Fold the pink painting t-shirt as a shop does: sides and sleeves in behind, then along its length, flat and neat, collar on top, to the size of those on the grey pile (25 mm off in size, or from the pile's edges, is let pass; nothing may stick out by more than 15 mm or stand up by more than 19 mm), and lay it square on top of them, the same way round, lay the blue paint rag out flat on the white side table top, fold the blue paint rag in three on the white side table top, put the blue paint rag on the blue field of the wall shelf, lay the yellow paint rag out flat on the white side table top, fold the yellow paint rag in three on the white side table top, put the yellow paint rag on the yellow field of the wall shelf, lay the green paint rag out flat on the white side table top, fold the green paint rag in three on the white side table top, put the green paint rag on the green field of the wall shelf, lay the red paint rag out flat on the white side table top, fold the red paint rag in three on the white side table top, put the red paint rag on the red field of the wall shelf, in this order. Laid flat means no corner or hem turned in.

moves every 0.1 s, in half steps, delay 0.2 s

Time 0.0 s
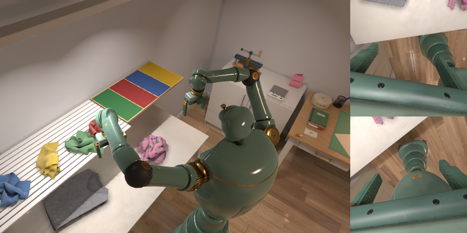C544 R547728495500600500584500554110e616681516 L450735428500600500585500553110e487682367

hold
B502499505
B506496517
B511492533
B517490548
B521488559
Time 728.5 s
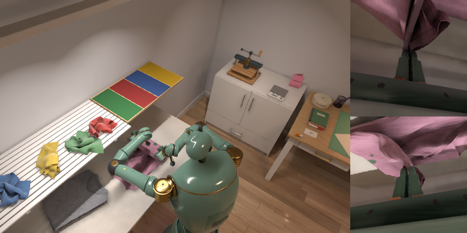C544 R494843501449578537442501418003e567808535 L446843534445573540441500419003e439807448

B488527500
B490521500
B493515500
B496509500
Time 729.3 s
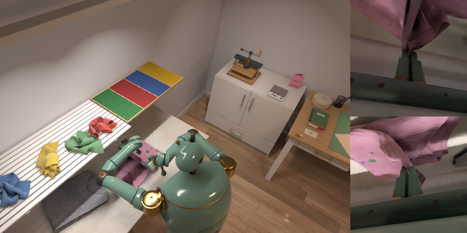C544 R483843487449578537442501418003e558808522 L436843519445573540441500419003e429807435

hold
hold
hold
hold
hold
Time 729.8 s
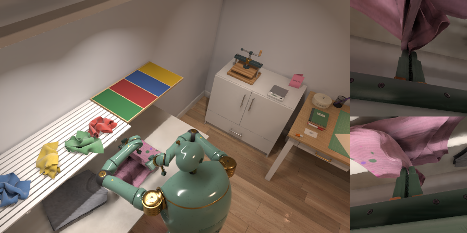C544 R484843487449578537442501418003e558808522 L436843519445573540441499419003e429807435

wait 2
R495500492 L495500492
R488502484 L489502483
R479504473499500498500 L481504474499500498500
R473506465 L477504467
R472512463 L473508465
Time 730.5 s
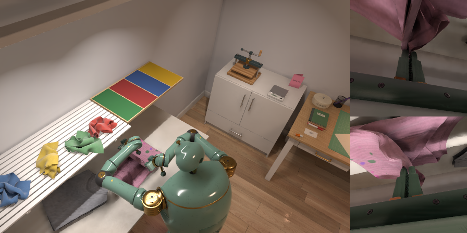C544 R482844485449578537442500419003e556808521 L435843518445573540441499419003e429807434

R473516465499500498500 L474512466499500498500
R475522468497500499500 L478520469
R478530472497500499500 L480528472498500497500
R481534474498500497500 L481534474498500497500
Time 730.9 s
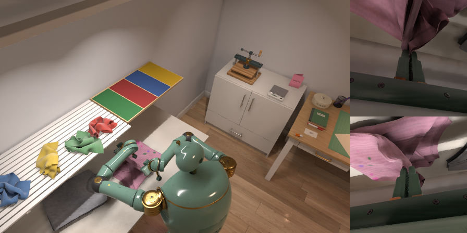C544 R476846478450579536442501419003e549808514 L429845511446574539441500419003e425808425

R482536476498500497500 L482536476496500498500
R485540476496498498500 L485540479496500498500
R488542481496498498500e493534481 L487542482497500495500
R489542486497500495500 L490544485497500495500
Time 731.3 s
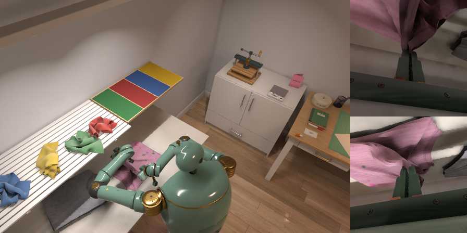C544 R471854472452581535442501419003e544813508 L425853505447576538441499419003e423811419

R490542487497500495500 L493544485497500495500
R494534490496500498500 L495534489498500497500
R497524492 L497522492499500498500
R500510496499500498500 L500510496499500498500
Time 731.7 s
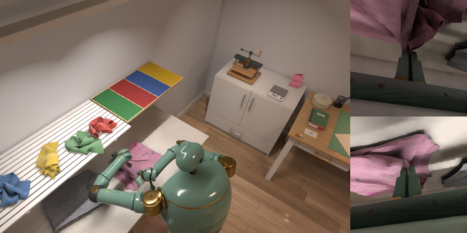C544 R468863469455583533442501419003e542819504 L423863502450579536441500419003e423815415

R501502497
hold
hold
hold
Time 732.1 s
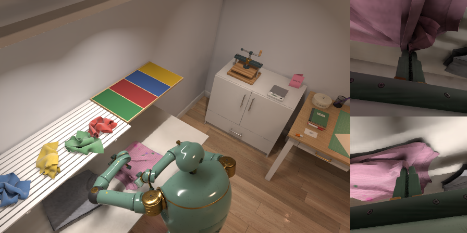C544 R468867468456584532442500419003e542821503 L422866501451580535441500419003e423816414

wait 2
R499506494 L499506494
R495512489499500498500 L497512488
R493512488 L496512486499500498500
R494512490497498499500 L495512489
R494512490496498498500 L496512490497498499500
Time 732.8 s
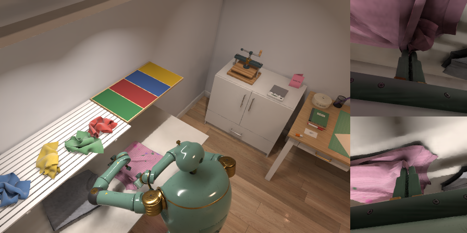C544 R467869466457585531442500419003e541822501 L421868499452580535441500419003e423816412

R494512490496500498510 L495512489497498499510
R494504490497500502500 L494506487500500500500
R494498490493498504516 L494500487500500500518
R493496488492496505500 L494496487500500500500
